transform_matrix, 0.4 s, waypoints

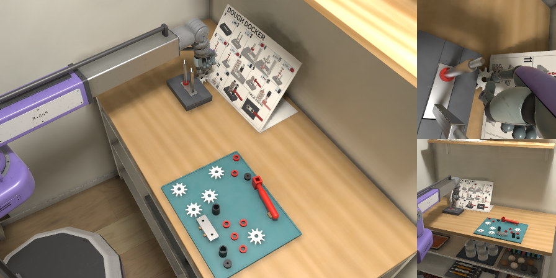R 866 -89 79, -16 -43 -89, 64 64 -42, 0, tips 32 78 94, 29 110 115, 5 28 74, -8 26 70, -18 28 64. Base. Camera 29 -940 1172, 45 44 -78, 70 -71 0
matrix: -0.750 0.641 -0.161 0.866 0.638 0.639 -0.429 -0.089 -0.173 -0.425 -0.889 0.079; gripper: 0.000; thumb: 0.032 0.078 0.094; index: 0.029 0.110 0.115; middle: 0.005 0.028 0.074; ring: -0.008 0.026 0.070; little: -0.018 0.028 0.064
base: 0.000 0.000 0.000

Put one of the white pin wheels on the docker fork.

matrix: -0.750 0.642 -0.160 0.865 0.638 0.639 -0.429 -0.088 -0.173 -0.424 -0.889 0.073; ring: -0.008 0.026 0.069; little: -0.018 0.029 0.065
